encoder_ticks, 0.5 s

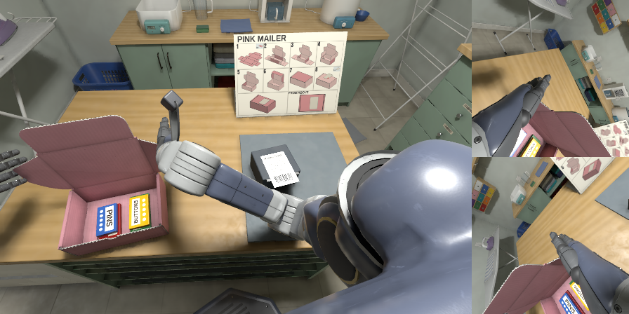R joints 17 29 -54 124 -7 -90 142, 500 -26 1094, 68 69 -25, 49 -69 -54, 29, tips 55 104 75, 27 144 97, 4 153 102, -17 144 98, -40 125 83. L joints 51 46 -43 92 71 -74 75, 579 182 1096, 17 -96 -24, -80 -27 53, 30, tips 56 -104 74, 27 -144 97, 5 -154 102, -18 -146 97, -40 -123 85. Torso joints 616. Base. Head -32 52. Camera 97 -39 1471, 52 -33 -79, -53 -85 0
2238,2378,1428,3455,1967,1021,3661,29,55,104,75,27,144,97,4,153,102,-17,144,98,-40,125,83,2623,2572,1558,3091,2856,1205,2898,30,56,-104,74,27,-144,97,5,-154,102,-18,-146,97,-40,-123,85,616,0,0,2048,1683,2639

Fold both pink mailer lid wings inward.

2235,2370,1423,3457,1961,1028,3664,29,55,104,74,27,144,97,4,153,102,-18,144,98,-40,123,84,2635,2557,1557,3116,2855,1194,2907,30,56,-104,74,27,-144,96,5,-154,101,-18,-144,95,-40,-123,84,616,0,0,2048,1684,2639
